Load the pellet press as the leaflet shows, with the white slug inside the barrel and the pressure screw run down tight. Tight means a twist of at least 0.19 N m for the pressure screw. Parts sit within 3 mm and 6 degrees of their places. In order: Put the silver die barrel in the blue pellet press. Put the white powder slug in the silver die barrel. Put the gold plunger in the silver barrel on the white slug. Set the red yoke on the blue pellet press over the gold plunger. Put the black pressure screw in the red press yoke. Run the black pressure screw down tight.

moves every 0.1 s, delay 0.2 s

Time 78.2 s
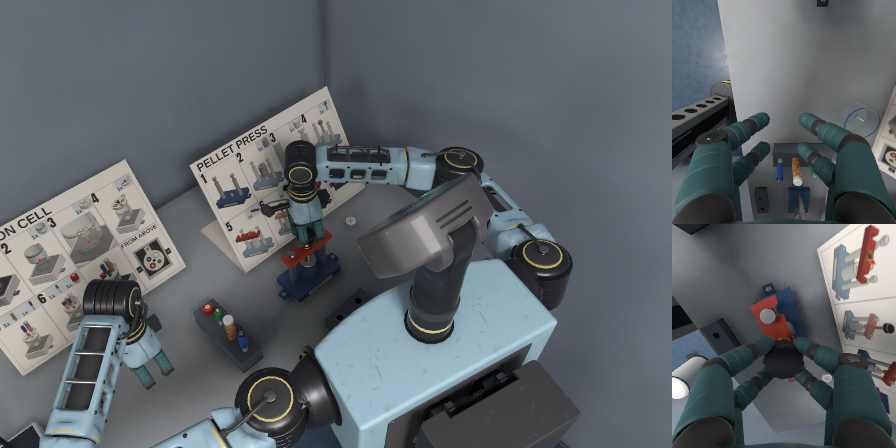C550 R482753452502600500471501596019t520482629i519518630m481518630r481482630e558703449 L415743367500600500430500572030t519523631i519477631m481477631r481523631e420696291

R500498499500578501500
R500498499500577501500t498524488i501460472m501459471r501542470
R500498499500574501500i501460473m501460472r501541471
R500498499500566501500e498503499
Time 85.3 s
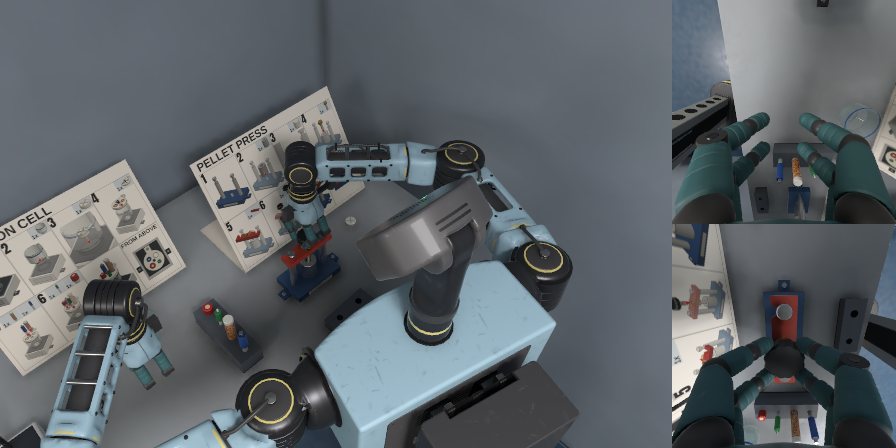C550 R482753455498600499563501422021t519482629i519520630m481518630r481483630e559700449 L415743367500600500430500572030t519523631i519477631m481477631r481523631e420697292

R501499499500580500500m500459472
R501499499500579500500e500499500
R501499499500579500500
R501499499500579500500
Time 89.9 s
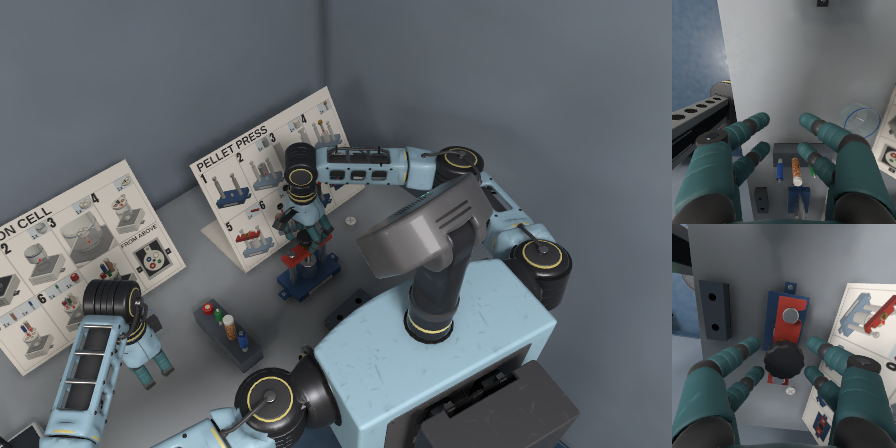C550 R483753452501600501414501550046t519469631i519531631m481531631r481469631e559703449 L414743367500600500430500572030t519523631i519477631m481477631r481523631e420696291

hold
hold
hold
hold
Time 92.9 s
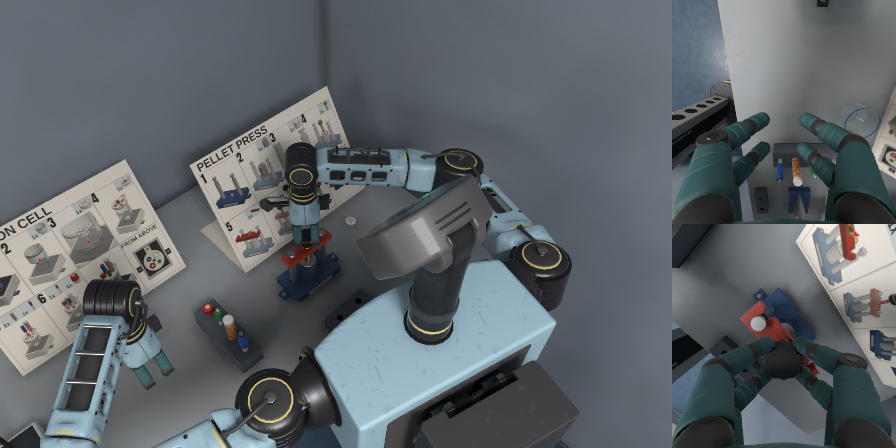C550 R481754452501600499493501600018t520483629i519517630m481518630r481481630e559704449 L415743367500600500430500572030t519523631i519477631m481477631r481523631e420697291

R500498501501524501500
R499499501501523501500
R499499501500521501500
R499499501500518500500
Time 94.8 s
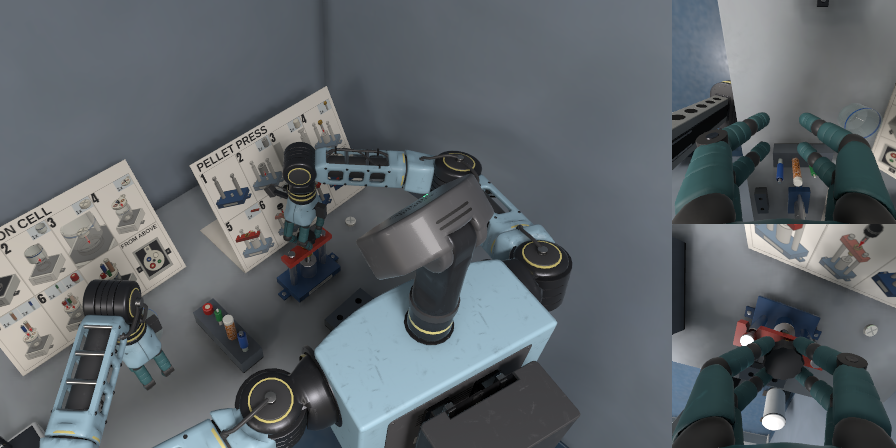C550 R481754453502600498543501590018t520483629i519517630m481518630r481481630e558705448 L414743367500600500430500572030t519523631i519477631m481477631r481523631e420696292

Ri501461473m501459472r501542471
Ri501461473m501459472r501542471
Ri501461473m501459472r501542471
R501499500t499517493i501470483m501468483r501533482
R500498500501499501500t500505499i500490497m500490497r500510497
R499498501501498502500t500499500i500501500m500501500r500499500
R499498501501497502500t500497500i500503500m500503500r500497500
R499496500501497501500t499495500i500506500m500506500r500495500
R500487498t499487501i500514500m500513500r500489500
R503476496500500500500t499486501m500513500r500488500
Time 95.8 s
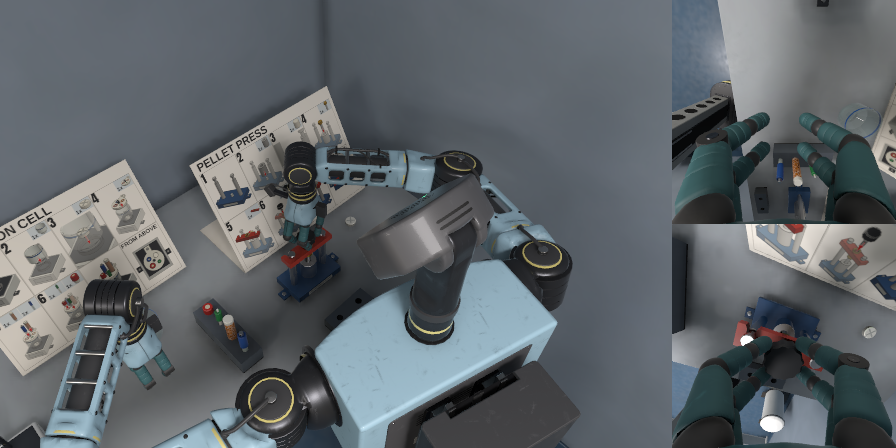C550 R481754453501600498542501591024t520480629i519520630m481522631r481477631e558705448 L415743367500600500430500572030t519523631i519477631m481477631r481523631e420696292

R509466492t499491501m500509500r500488500
R514462488500502500500i500504500m500503500r500496500
R516467486500502500500r500501500
R514475486500502500500
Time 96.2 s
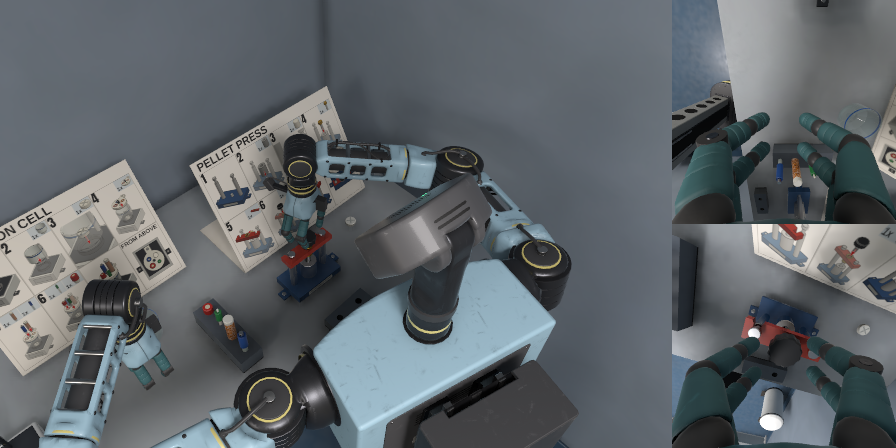C550 R481747452501600499541501591049t519467631i519532630m481534631r481465631e558703449 L414743367500600500430500572030t519523631i519477631m481477631r481523631e420696291

R510486490
R506493494
hold
hold
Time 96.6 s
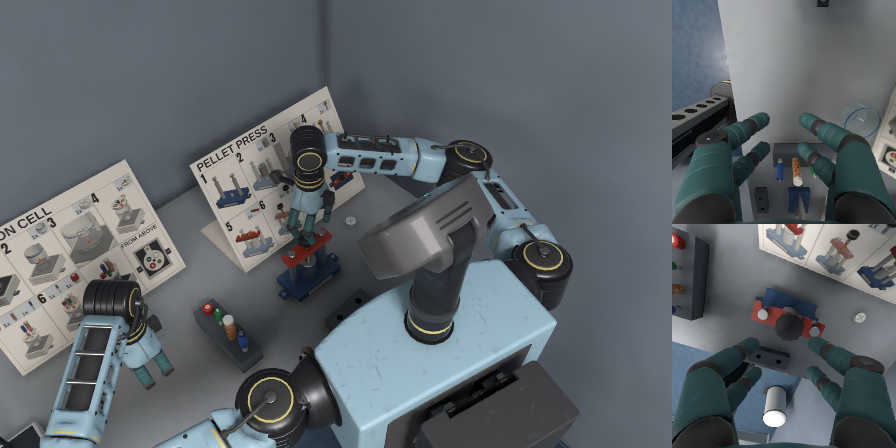C550 R485739448500600499543501590049t518467631i519533630m481534631r481467631e561700450 L414743367500600500430500572030t519523631i519477631m481477631r481523631e420696291

hold
hold
hold
hold
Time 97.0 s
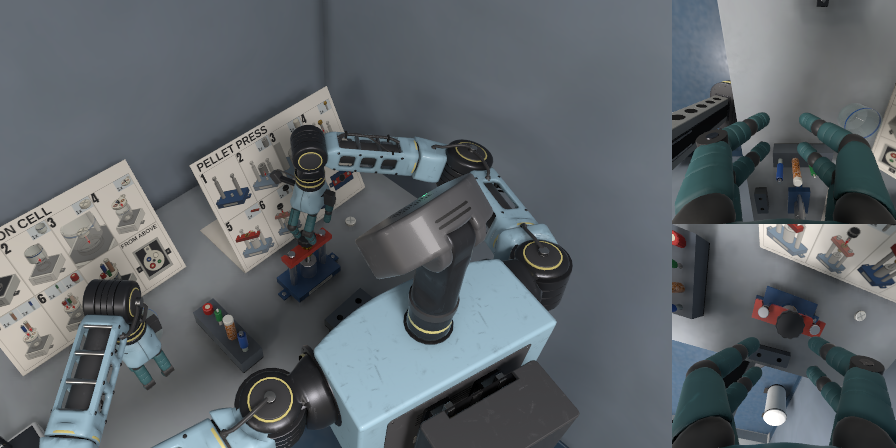C550 R485739448501600499543501590049t518467631i519533630m481534631r481467631e562700450 L414743367500600500430500572030t519523631i519477631m481477631r481523631e420696291

hold
hold
hold
hold
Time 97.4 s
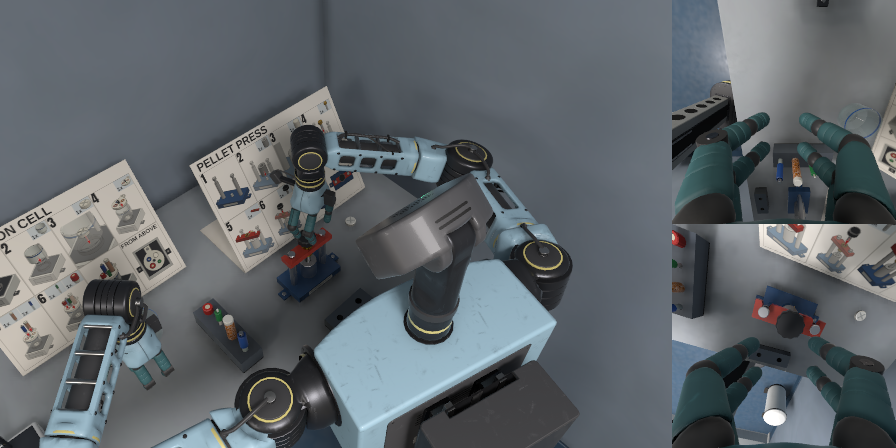C550 R485739448501600499543501590049t518467631i519533630m481534631r481467631e562700450 L414743367500600500430500572030t519523631i519477631m481477631r481523631e420696291

done
